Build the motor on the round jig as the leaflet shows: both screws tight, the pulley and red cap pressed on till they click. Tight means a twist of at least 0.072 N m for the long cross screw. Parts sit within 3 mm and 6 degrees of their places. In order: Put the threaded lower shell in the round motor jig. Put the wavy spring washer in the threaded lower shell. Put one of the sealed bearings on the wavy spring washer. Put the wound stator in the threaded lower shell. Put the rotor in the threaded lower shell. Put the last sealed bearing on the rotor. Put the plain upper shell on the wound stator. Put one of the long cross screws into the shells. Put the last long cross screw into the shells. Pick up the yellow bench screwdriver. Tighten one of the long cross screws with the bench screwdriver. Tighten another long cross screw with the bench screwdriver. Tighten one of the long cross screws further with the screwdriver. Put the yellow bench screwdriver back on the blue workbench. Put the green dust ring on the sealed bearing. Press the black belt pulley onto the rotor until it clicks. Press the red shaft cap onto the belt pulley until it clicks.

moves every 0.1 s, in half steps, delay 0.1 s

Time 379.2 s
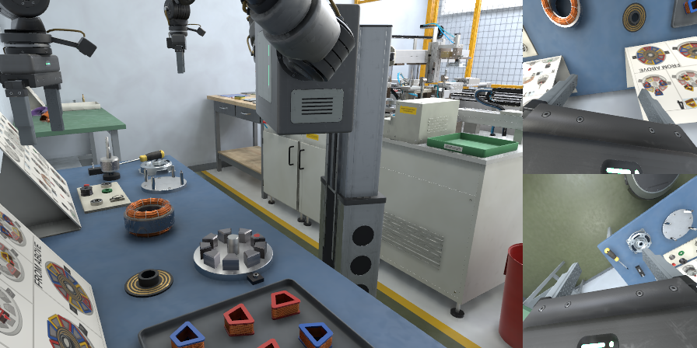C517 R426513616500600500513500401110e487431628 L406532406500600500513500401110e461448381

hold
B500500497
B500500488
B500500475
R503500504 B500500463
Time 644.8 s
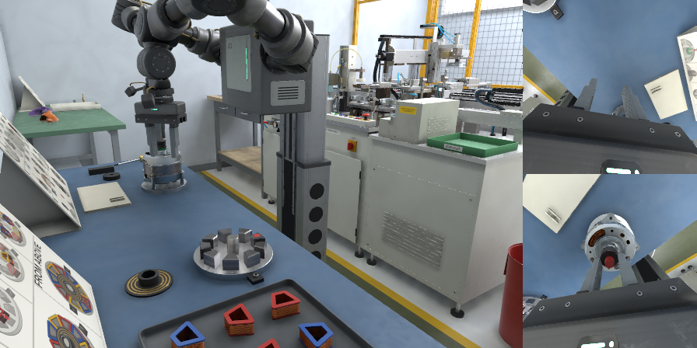C517 R422560533500600500502500600030e394466582 L439558472500600501404500527045e479467432

R476450542500500500540
R457476575500500500540
R444496595500500500540e459490596
R439508601501500498530e461496601
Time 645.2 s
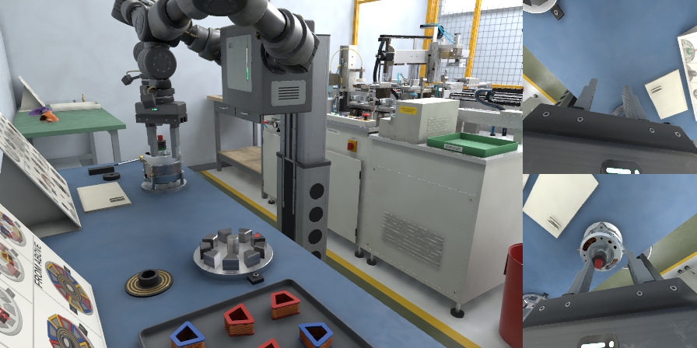C517 R414552546500600500502500600074e389460597 L439558472500600501404500527045e480467432

R440512599
R443512597
R445512598
R443512597
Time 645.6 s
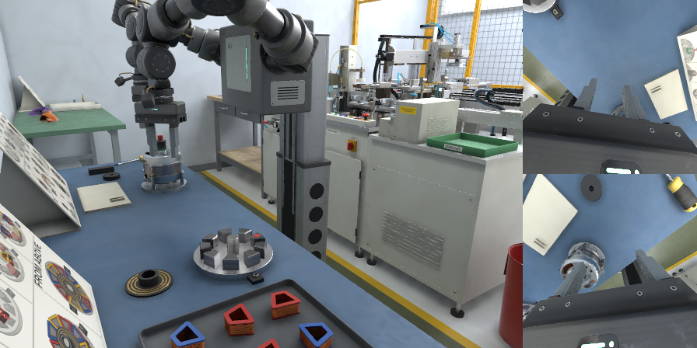C517 R404554563501600500502500600090e383461613 L439558472500600501404500527045e479467432

R442512599
R442512599e496510608
R444512595
R448510588
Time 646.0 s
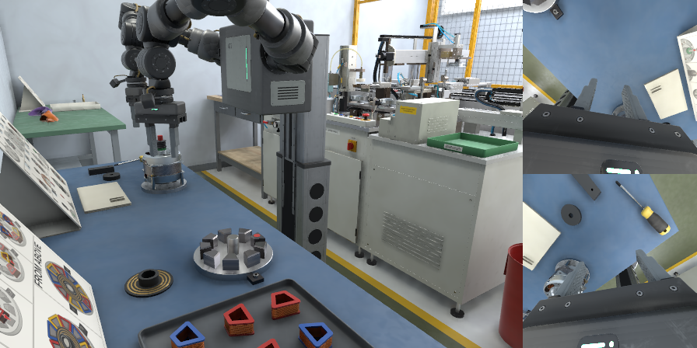C517 R391557585501600500502500600090e380465640 L439558473500600501404500527045e479467432

R460508569
R471504548
R484502526
hold
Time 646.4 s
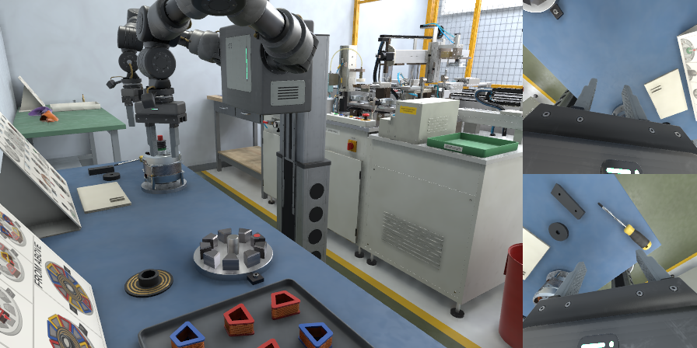C517 R385558595501600500502500600090e381467651 L439558473500600500404500527045e479467432

hold
hold
hold
hold
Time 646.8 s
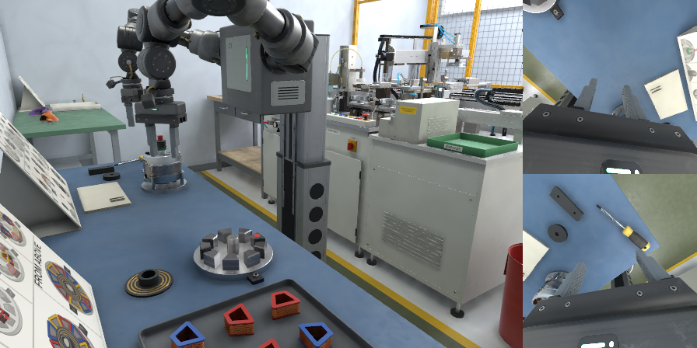C517 R385558596501600500502500600090e382467652 L439558472500600501404500527045e479467432

hold
hold
hold
hold
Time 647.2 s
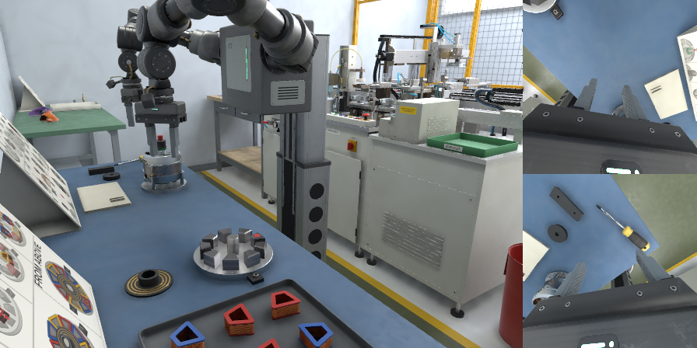C517 R385558596500600500502500600090e382467652 L439558472500600500404500527045e479467432

hold
hold
hold
hold
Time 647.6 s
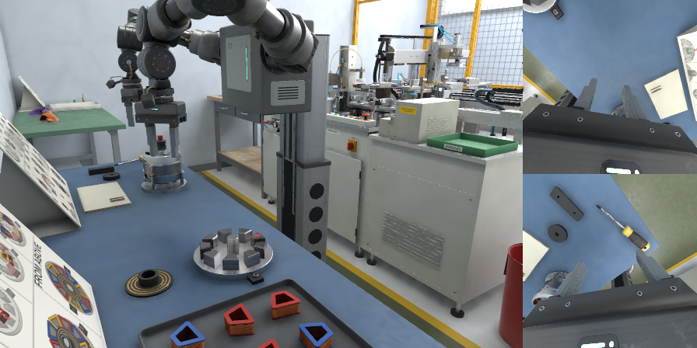C517 R385558596500600500502500600090e382467652 L439558473500600500404500527045e479467432

hold
hold
R500500500
done
